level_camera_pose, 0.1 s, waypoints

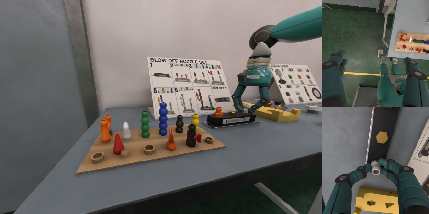R 327 111 395, -1 100 3, -46 -3 89, 13, tips 0 -16 144, 12 14 146, -12 14 146. L -335 -173 192, 0 100 0, 96 0 27, 126, tips 0 75 145, 12 -74 147, -12 -74 147. Base. Head -16 15. Camera 165, 0 26 97, 100 0 0
R582528349499600503454497589013t500500500i500500500m500500500 L416457298500600500596500527126t500500500i500500500m500500500 B500500500 E500500

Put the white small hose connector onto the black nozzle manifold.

R582528349500600503497497600000t500523489i500482492m500481492 B499500500 E500498
